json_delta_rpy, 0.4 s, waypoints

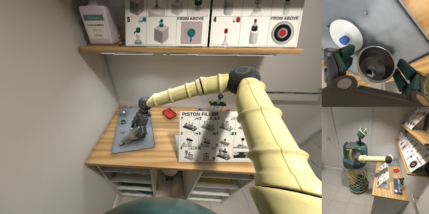R 618 175 49, -19 29 -94, -83 -56 0, 106. Base. Camera 137 2 641, 79 2 -61, 3 -100 0

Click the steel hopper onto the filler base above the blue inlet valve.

{"arm": {"position": {"x": -0.8, "y": 0.7, "z": -0.4}, "grip": 0.78}}
